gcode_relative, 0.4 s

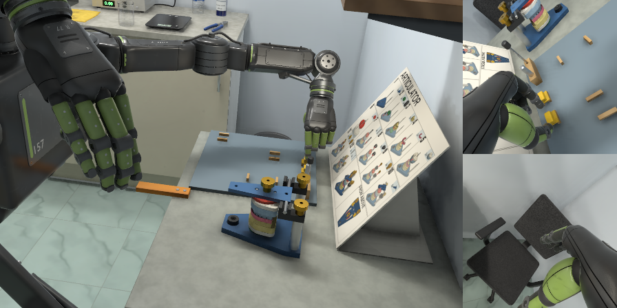R 357 -308 379, 0 0 -100, 86 -51 0, 96, tips 15 -12 123, 21 106 124, 4 106 125, -13 107 122, -28 104 102. L 573 381 51, -1 0 -100, -9 100 0, 14, tips 15 -26 124, 15 -67 125, 6 -44 75, -10 -40 66, -22 -39 59. Base. Camera 583 -726 645, -16 85 -49, 97 22 7

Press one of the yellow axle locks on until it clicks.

T2 G91 G1 X-0.8 Y0.0 Z-16.1 A0.0 B0.0 C0.0 S14.3
